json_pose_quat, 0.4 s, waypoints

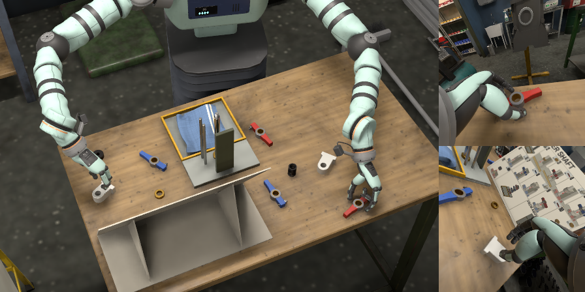R 598 -395 66, 0 0 -100, 72 69 0, 24, tips 13 21 105, 18 58 106, 3 58 105. L 744 284 18, 31 -39 -87, -78 -63 0, 26, tips 13 -13 105, 13 -66 105, 6 -36 62. Base. Camera 1665 -211 1549, -60 8 -79, 15 99 -1
{"right": {"position": [0.598, -0.395, 0.066], "rotation": [0.001, -0.393, -0.920, 0.000], "gripper": 0.024, "thumb": [0.013, 0.021, 0.105], "index": [0.018, 0.058, 0.106], "middle": [0.003, 0.058, 0.105]}, "left": {"position": [0.744, 0.284, 0.018], "rotation": [0.113, 0.872, -0.415, 0.232], "gripper": 0.026, "thumb": [0.013, -0.013, 0.105], "index": [0.013, -0.066, 0.105], "middle": [0.006, -0.036, 0.062]}, "base": [0.000, 0.000, 0.000]}

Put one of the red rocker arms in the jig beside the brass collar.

{"right": {"gripper": 0.025, "middle": [0.003, 0.058, 0.106]}, "left": {"position": [0.745, 0.282, 0.013], "rotation": [0.112, 0.872, -0.415, 0.232], "gripper": 0.021, "thumb": [0.013, -0.017, 0.105], "index": [0.013, -0.061, 0.105]}}
